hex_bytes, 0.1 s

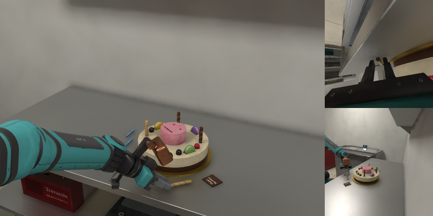R 17 671 877, 72 65 26, -34 0 94, 24. Camera 1489, 0 43 91, 100 -1 0

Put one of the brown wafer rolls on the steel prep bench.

7358397BA8008817FEC78
